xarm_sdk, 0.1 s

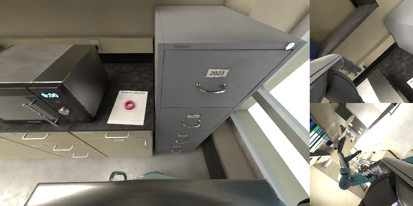R 396 71 1683, 1 68 74, -12 73 -67, 96, tips 15 -12 123, 21 106 124, 4 106 125. L 462 362 1569, 0 0 -100, -100 0 0, 96, tips 15 12 123, 21 -106 124, 4 -106 125. Camera 117 -1 1449, 63 -1 -78, -2 -100 0
right.set_servo_cartesian([395.5, 70.5, 1683.2, -42.3, 4.9, 4.7])
right.set_gripper_position(850)
right.move_thumb(15.1, -12.1, 123.1)
right.move_index(21.2, 105.7, 124.2)
right.move_middle(4.1, 106.4, 125.3)
left.set_servo_cartesian([461.7, 362.2, 1568.7, 179.9, 0.0, -90.0])
left.set_gripper_position(850)
left.move_thumb(15.2, 12.0, 123.1)
left.move_index(21.2, -105.6, 124.2)
left.move_middle(4.1, -106.2, 125.3)

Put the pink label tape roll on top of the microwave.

right.set_servo_cartesian([436.1, 35.6, 1691.8, -24.9, 37.5, 11.6])
right.move_thumb(15.0, -12.0, 123.1)
right.move_index(21.2, 105.6, 124.3)
right.move_middle(4.0, 106.3, 125.3)
left.set_servo_cartesian([461.2, 362.6, 1568.6, 179.9, 0.0, -90.0])
